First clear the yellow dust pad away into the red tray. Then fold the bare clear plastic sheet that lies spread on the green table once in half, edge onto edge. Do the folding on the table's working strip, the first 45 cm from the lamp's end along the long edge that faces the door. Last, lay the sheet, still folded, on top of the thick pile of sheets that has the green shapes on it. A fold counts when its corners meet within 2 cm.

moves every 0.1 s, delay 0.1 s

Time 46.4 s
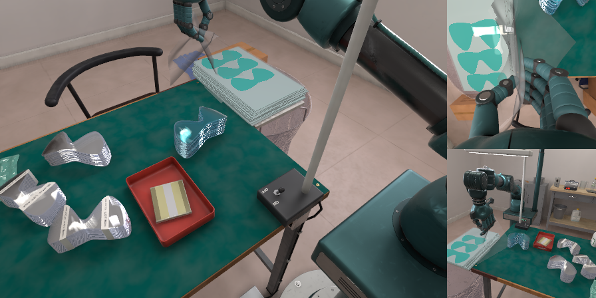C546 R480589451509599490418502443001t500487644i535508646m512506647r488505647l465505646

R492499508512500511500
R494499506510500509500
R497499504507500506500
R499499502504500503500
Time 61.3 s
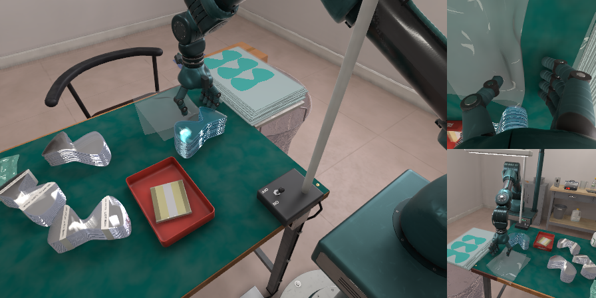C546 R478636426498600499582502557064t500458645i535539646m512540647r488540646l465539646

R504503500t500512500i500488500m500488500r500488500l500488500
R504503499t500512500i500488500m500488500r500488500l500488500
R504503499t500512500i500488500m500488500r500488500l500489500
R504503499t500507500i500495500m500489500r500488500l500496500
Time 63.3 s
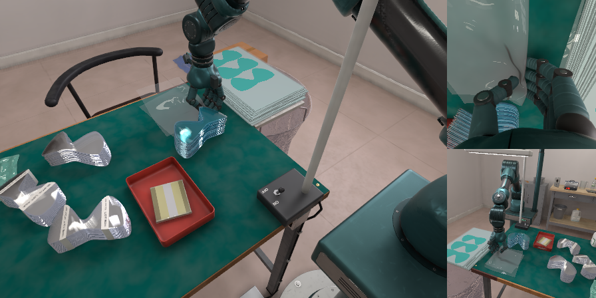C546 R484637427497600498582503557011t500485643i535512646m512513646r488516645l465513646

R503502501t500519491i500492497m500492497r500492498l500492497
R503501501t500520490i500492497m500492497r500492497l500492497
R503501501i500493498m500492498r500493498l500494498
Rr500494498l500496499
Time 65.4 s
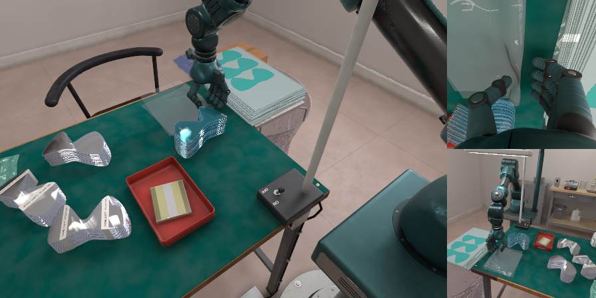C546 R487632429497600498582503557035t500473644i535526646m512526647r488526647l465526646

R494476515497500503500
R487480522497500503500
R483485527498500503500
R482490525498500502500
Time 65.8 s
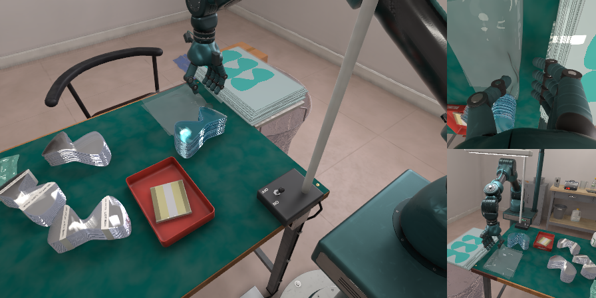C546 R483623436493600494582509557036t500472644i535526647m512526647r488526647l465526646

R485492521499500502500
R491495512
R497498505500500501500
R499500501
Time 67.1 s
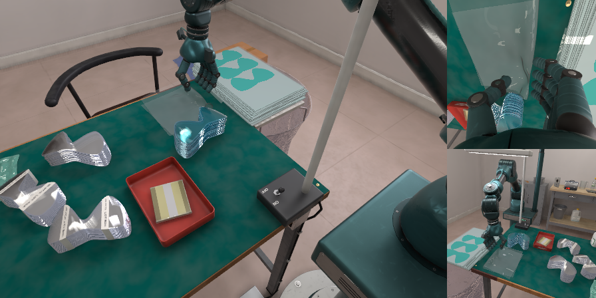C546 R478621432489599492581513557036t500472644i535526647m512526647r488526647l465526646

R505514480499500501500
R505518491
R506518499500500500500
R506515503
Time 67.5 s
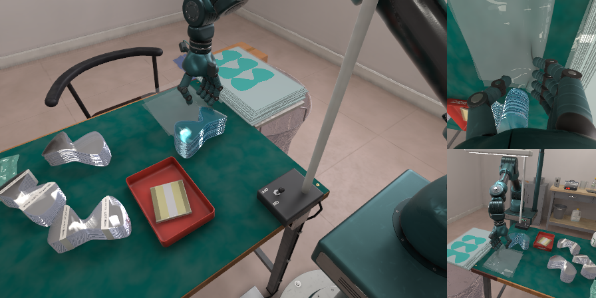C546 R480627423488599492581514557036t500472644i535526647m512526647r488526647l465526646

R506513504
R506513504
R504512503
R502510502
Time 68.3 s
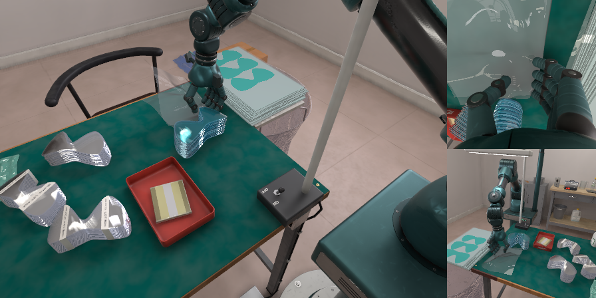C546 R484635425489599492581514557036t500471645i535525646m512526647r488526647l465525646

hold
Ri500502501
hold
hold
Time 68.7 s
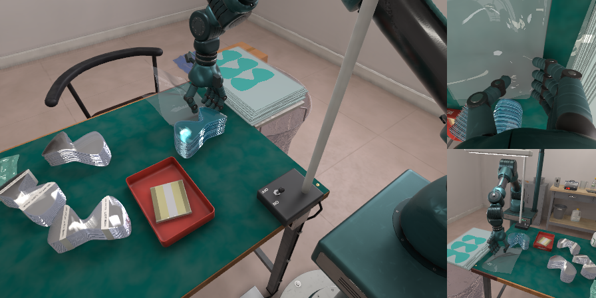C546 R484635425489599492581514557036t500472645i535525646m512526647r488526647l465525647

Rl500502501
hold
hold
Rl500503500
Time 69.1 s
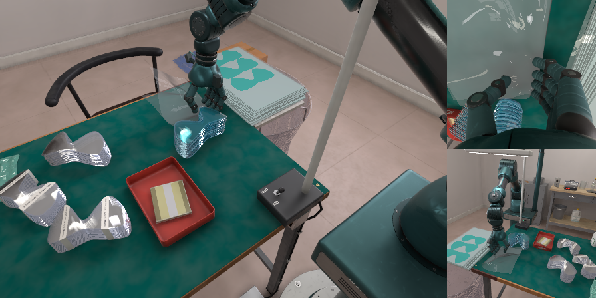C546 R484635425489599492581514557036t500472645i535525647m512526647r488526647l465525647

Ri500502500
hold
hold
hold
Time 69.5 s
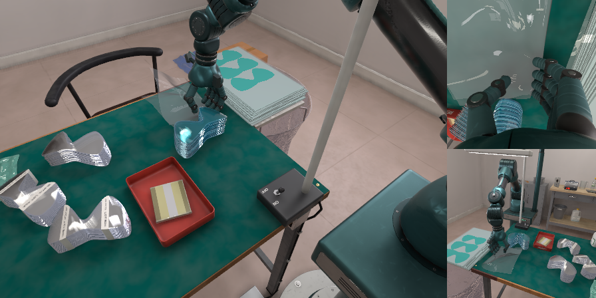C546 R483635425489599492581514557036t500472645i535526646m512526647r488526647l465526647

Ri500502501
hold
hold
Ri500503501l500500501
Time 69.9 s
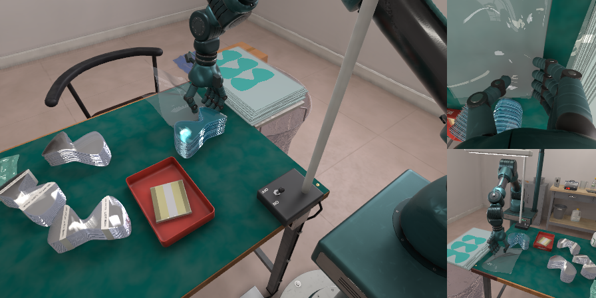C546 R484635425489599492581514557036t500472645i535526647m512526647r488526647l465527647

hold
hold
Ri500503500
R500502500
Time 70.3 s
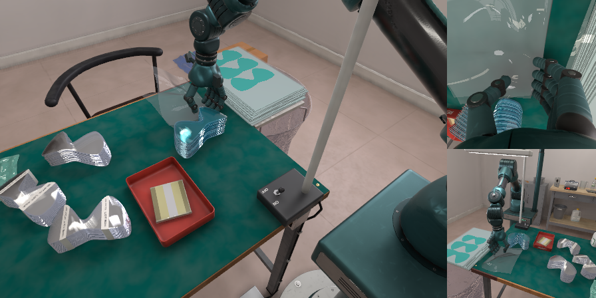C546 R484635425489599492581514557036t500472645i535526647m512526647r488526647l465527647

Rl500499500
hold
hold
Rl500499500
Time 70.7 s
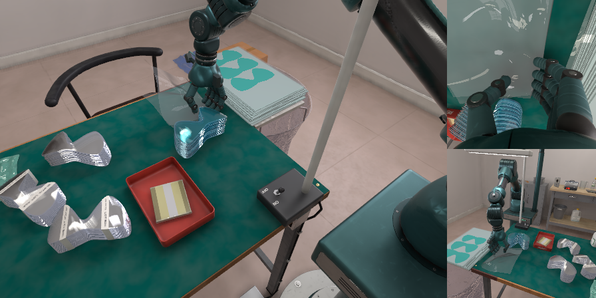C546 R484635425489599492581513557036t500472645i535527646m512526647r488526647l465527647

Ri500502501
Rl500499499
R500496500t500496500i500506500m500504500r500504500l500503499
R500489500t500493500i500510500m500509500r500507500l500508499
R501481498501500499500t500491500i500510500m500510500r500509500l500510500
R503476495502500497500i500505500m500507500
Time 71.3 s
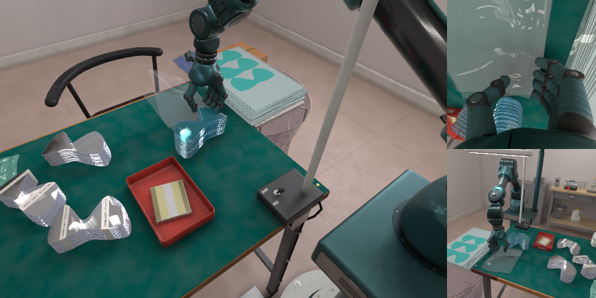C546 R484634425489599492581514557042t500469645i535531647m512529647r488529647l465529646

R504477492503500495500m500503500
R504481493503500495500
R502488494502500496500t500498500
Rr500501500
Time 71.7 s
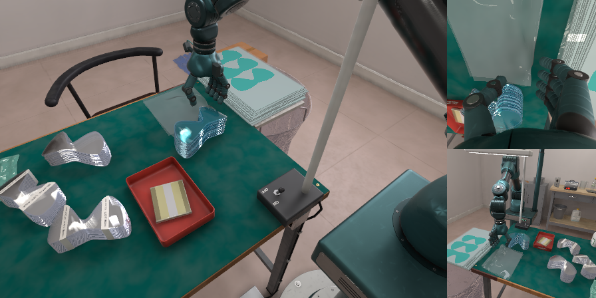C546 R485625422494600496582507557054t500463645i535536647m512536647r488535647l465536646

hold
hold
R500500500
R497501499500500501500
R490503495499500502500
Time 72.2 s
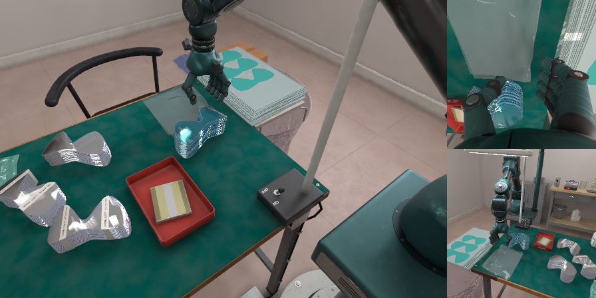C546 R485623422496600497582505557055t500462645i535536647m512536647r488536647l465536646

R484507492498500503500
R485513493498500503500
R491516496498500503500
R498516500
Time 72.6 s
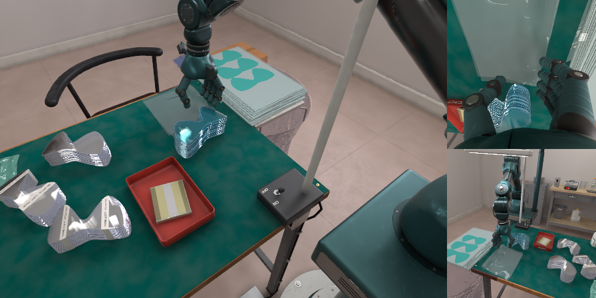C546 R480626419493600495582509557055t500462645i535536647m512536647r488536647l465536646

R503515503
R505513504
R506511504
R505510503
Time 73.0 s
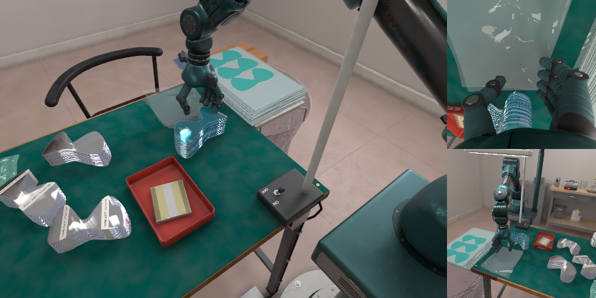C546 R480632420491599494581511557055t500462645i535536647m512536647r488536647l465536646

R503509502
hold
hold
hold
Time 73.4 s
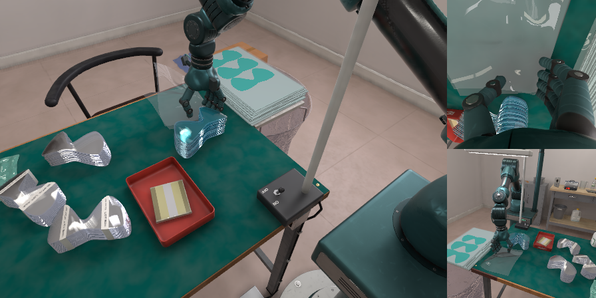C546 R482635421491599494581511557055t500462645i535536646m512535646r488536647l465536646

Rm500501500
hold
Rm500502500
hold
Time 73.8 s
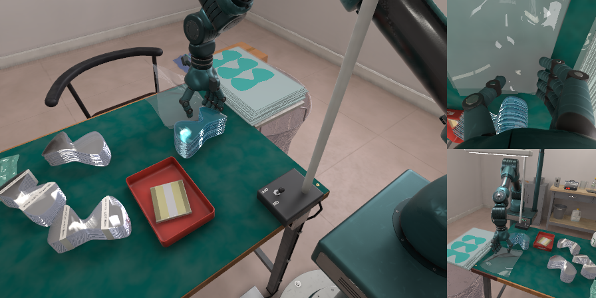C546 R482635421491599494581511557055t500462645i535536646m512535646r488536647l465536646

hold
hold
Rm500502501
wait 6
R500491500
R499480501
R496473507m500501500
R492474514m500499499
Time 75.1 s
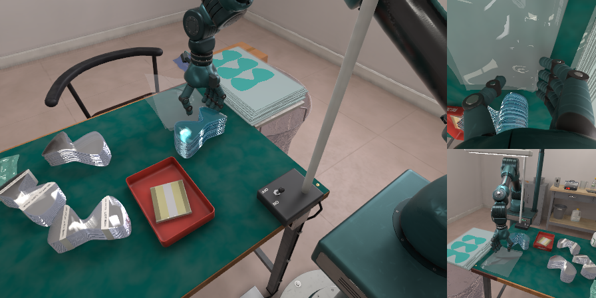C546 R482631421491599494581511557056t500462644i535536647m512537647r488536647l465536646

R486482526
R480492535499500501500
R477497539
R478498539
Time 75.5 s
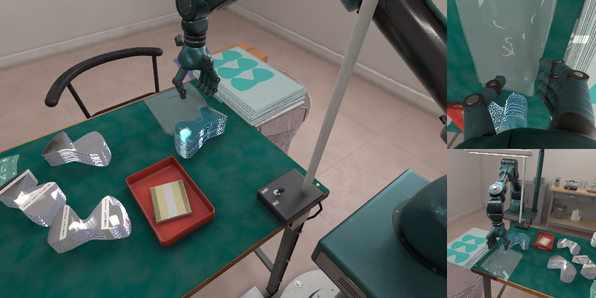C546 R476624431491599493581511557055t500462644i535536647m512536646r488536647l465536646

R482498532
R487499523
R492499512
hold
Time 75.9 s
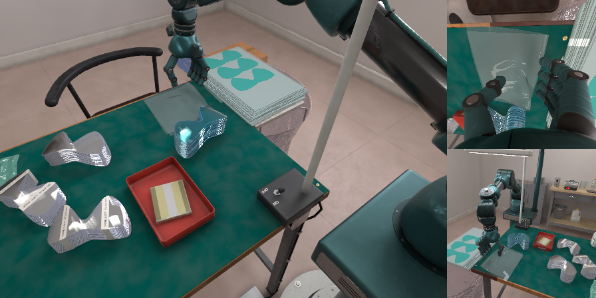C546 R469623444490599493581512557055t500462645i535536647m512536646r488536647l465536646

hold
R500500500
R499501500
R496506499500503500500
R492512498500507500500
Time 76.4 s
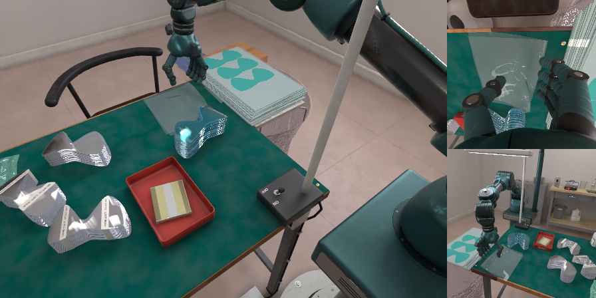C546 R468623445490599493581512557055t500462644i535536647m512536646r488536647l465536646

R491517498501508499500
R493519498501506499500
R497519499
R500517501
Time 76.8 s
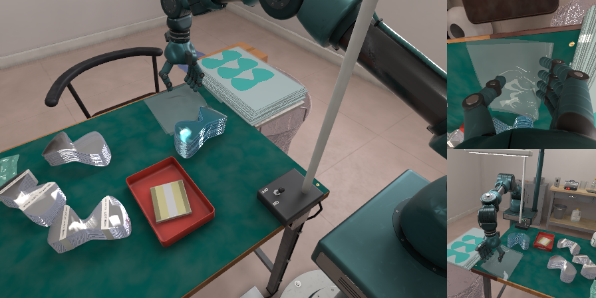C546 R465629444491599495586511549055t500462644i535536647m512536646r488536647l465536646

R501514501
R501511501
R501507501
Rl500499501
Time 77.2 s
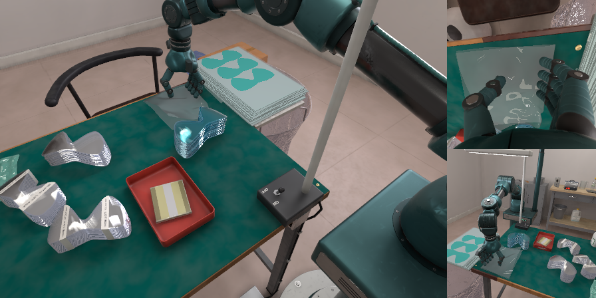C546 R465635445491599495587511549055t500462644i535536647m512536646r488536647l465537646

R500502500500501500500
Rl500499501
R500502500500500500500
hold
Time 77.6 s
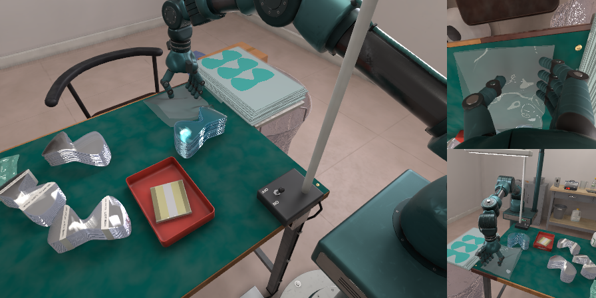C546 R465635445491599495587510548055t500462644i535535647m512536646r488536647l465536647

hold
R500493499
R501483498r500501500
R504476497
R509475495500499500500
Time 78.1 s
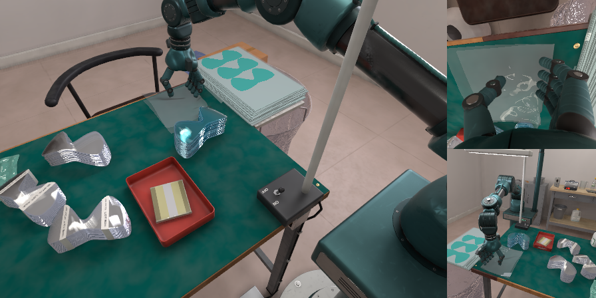C546 R465632444491599495587510548055t500462644i535536647m512536646r488536647l465536647

R518481490501497499500
R524487486501495498500
R523492486501495498500
R518495490501497498500
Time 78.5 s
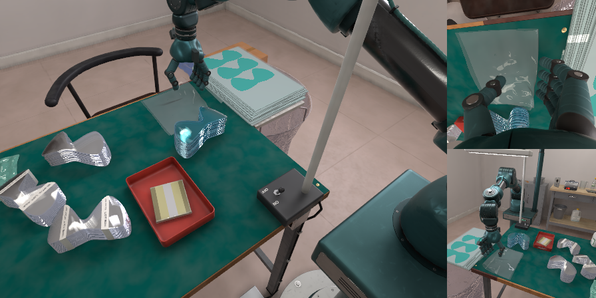C546 R472624441492600496585509552056t500462644i535536647m512536646r488536647l465536647

R510497495
hold
hold
R500500500
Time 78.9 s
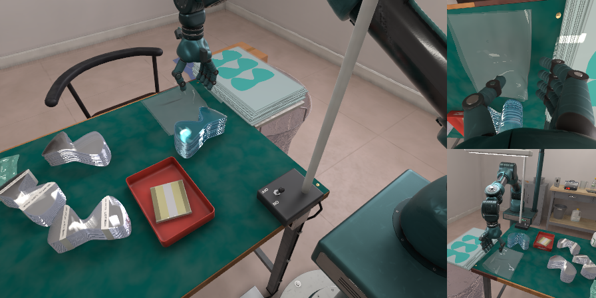C546 R477623438494600496584507554056t500462644i535536647m512536646r488536647l465536647

R500502500t500502500i500498500m500499501r500498500l500498500
R501508501500500499500t500505500i500495500m500495501r500495500l500494500
R502516501501501498500t500509500i500491500m500491500r500491500l500491499
R502520501502501498500t500505500i500495500m500494500r500490500l500494500
R501520501502501498500t500505500i500495500m500494500r500495500l500494500
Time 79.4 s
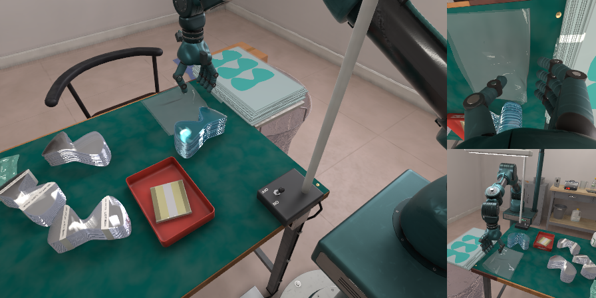C546 R477626438496600497584506554048t500465645i535532647m512532647r488532647l465531647

R501519500t500506500i500495500m500495500r500496500l500496500
R500516500t500505499i500498499m500498499r500499499l500498499
R500513500500500499500t500512497i500495499m500496499r500495499l500496499
R500510500t500502500i500498500m500499500r500499500l500499500
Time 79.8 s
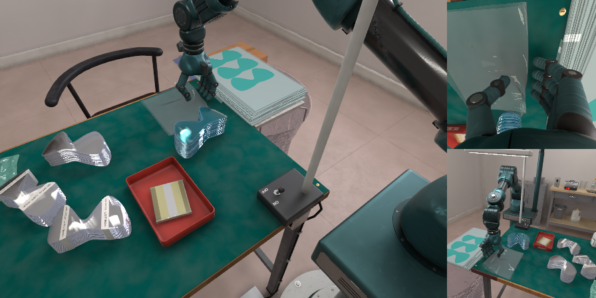C546 R478634439497600498585503553037t500471645i535526647m512526647r488526647l465525647

R500505499t500505499i500498500m500498500r500498500l500498500
Rt500498501i500500501m500500501r500501501l500501501
R500501500t500498501l500501500
Rt500497501
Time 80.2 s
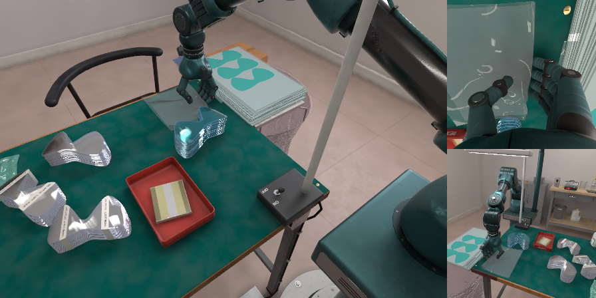C546 R478636438498600498585502553031t500475644i535524646m512524646r488524646l465524646

Rt500497501i500501500
Rt500503500i500497500m500496500r500496500l500496500
R500501500t500505500i500495500m500495500r500495500
Ri500495500m500494500r500494500l500495500
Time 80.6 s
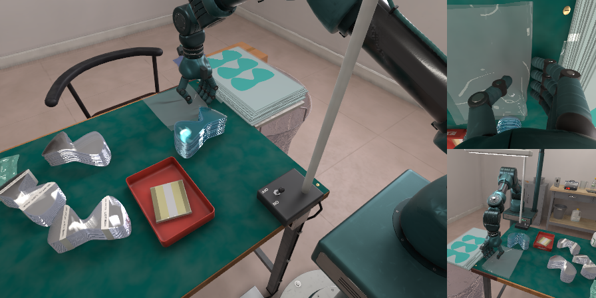C546 R478636439498600499585502553032t500474644i535524647m512524647r488524647l465524646

Rt500505500i500495500m500494500r500494500l500495500
Rt500505500i500495500m500494500r500494500l500495500
Rt500505500i500495500m500494499r500494500l500495500
Rt500505500i500495500m500493499r500494500l500495500
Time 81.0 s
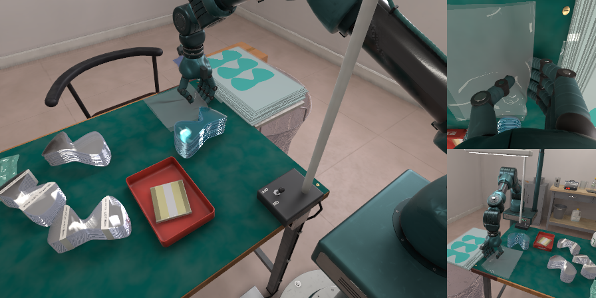C546 R478636439498600499585502553022t500479644i535518647m512520647r488517647l465518646

Rt500505500i500495500m500494499r500494499l500495500
Rt500505500i500495500m500495500l500495500
Rt500505500m500495500r500495499l500496500
Rt500505500
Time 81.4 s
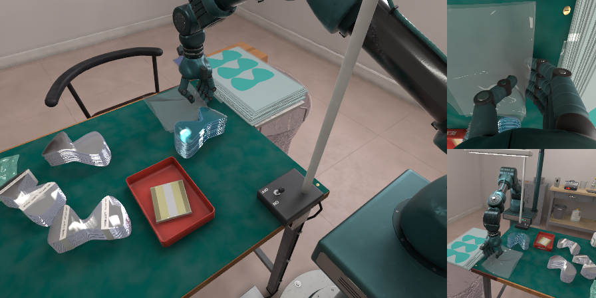C546 R478636439498600498585502553011t500483644i535512647m512513646r488512647l465512647

Rt500506498i500497499m500498499r500498499l500498499
Rt500512495i500495498m500497498r500495498l500495498
Rt500515494i500493498m500495498r500494498l500494498
Rt500513494i500495498
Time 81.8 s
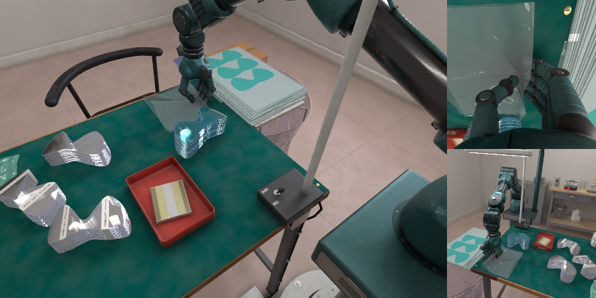C546 R477636438498600498585503553005t500487644i535509646m512510646r488510646l465510646

Rt500509496
Rt500507497
Rt500505498i500499500m500498499r500496499
Rt500504498l500500501
R500499500t500503499i500500501m500499500
Rr500497499
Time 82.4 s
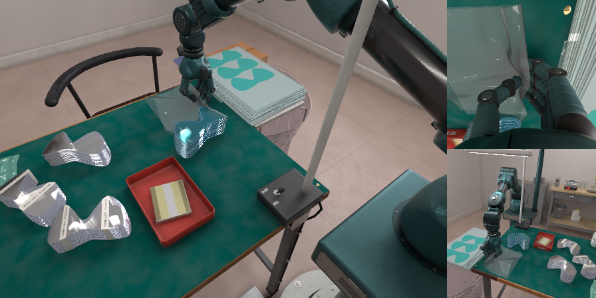C546 R478636438498600498585503553000t500492642i535505645m512509646r488509646l465506645

Rt500502499
Rt500501500
Ri500501500r500498500l500501500
Rt500500501
Rt500499501m500500501
hold
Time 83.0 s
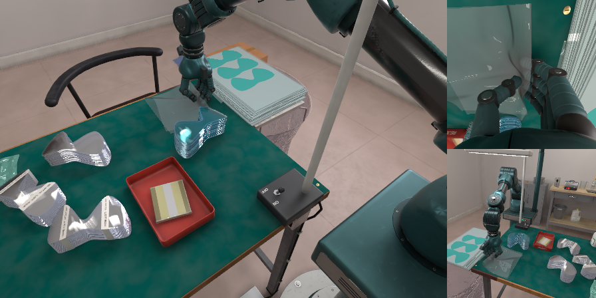C546 R478636438498600498585502553000t500491643i535506646m512509646r488509647l465507646

hold
hold
R500491500499500502500t500499500
R501481500497499505500
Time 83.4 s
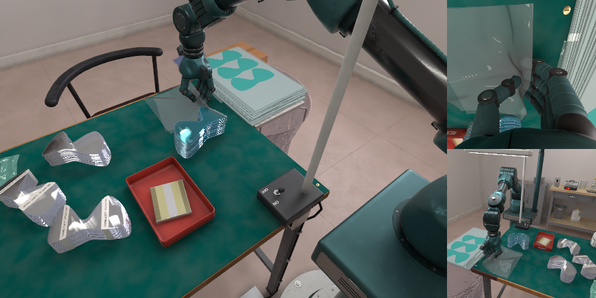C546 R478636438498600498585502553000t500490643i535507646m512509647r488508647l465507646

R502474501496498507500
R504475502495499508500t500499501
R506476504494499509500
R509480505493499510500
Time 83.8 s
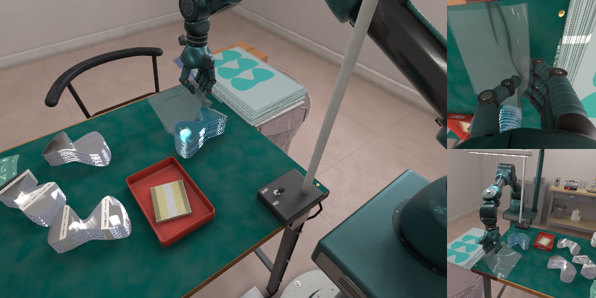C546 R478627439489599493583512554001t500489644i535507646m512509647r488507647l465507646

R510480505492498511500
R511481505492499512500
R512481505491499512500
R511482505492499511500
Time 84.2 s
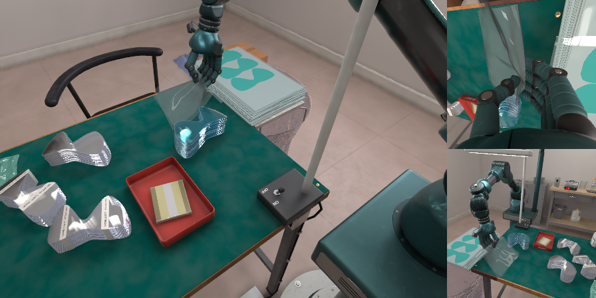C546 R482618440475595484579530554001t500488644i535507646m512509647r488507646l465507646

R510486505493499509500
R507489503494499508500
R504494502
hold
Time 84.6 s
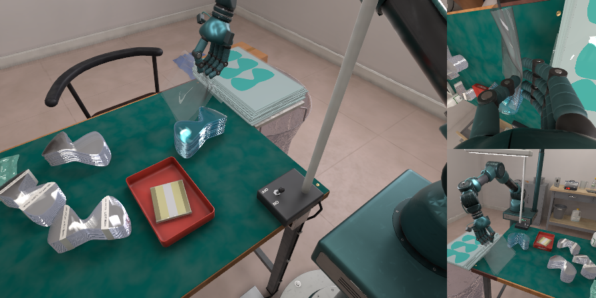C546 R485612442463589474573545551001t500488645i535507646m512509647r488507646l465507646

R500500500
hold
hold
hold
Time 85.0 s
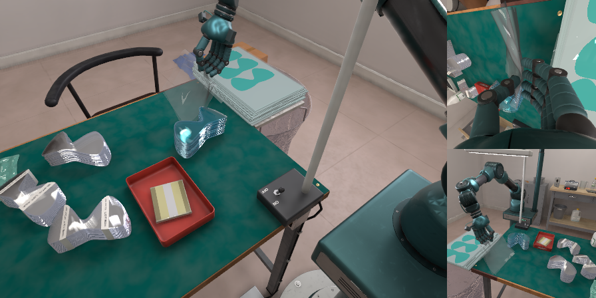C546 R486611442462588473573547551001t500488645i535507646m512509647r488507646l465507646

hold
R501499501
R508496505
R517491510
R527486515
R533484519
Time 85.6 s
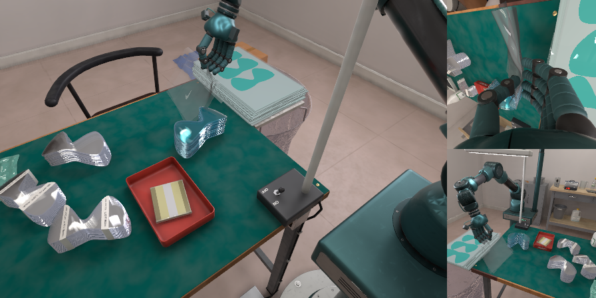C546 R489609444462588473573547551001t500488645i535507646m512509647r488507646l465507646

R538485521i500503501m500501500r500502500l500502501
R540488520
R541491520500500499500
R541496519501499498500i500501500l500501500
